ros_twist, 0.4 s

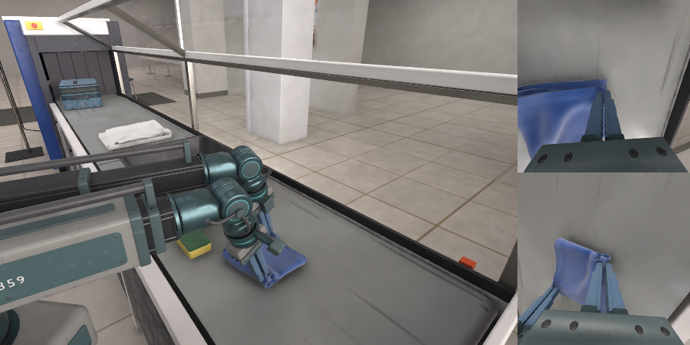R 362 -544 39, 26 -20 -94, -77 55 -33, 6. L 532 -541 39, 26 -19 -95, 76 -56 32, 2. Camera -139 -611 529, 90 13 -42, 13 -99 -1

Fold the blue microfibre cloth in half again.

right_twist: {linear: {x: 0.000, y: 0.000, z: 0.000}, angular: {x: 0.00, y: 0.00, z: 0.00}}
right_gripper: {position: 0.006}
left_twist: {linear: {x: 0.000, y: -0.019, z: -0.017}, angular: {x: 0.18, y: 0.23, z: 0.00}}
left_gripper: {position: 0.000}
